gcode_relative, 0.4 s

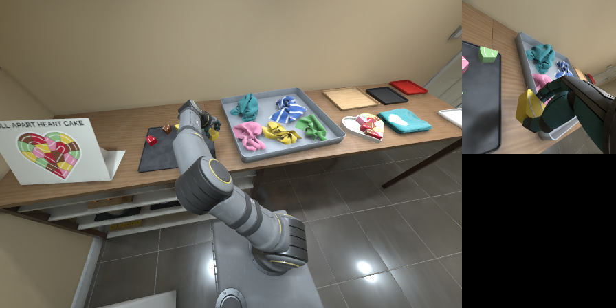R 547 140 168, 1 0 -100, 71 -71 1, 37, tips 12 13 104, 18 63 106, 4 62 105. Base. Head -10 52. Camera 13 148 677, 61 -11 -79, -17 -98 0

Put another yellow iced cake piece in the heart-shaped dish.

G91 G1 X0.1 Y-0.1 Z-0.1 A0.0 B0.0 C0.0 S22.2
M100 (base) 10.9 -108.9 0.0
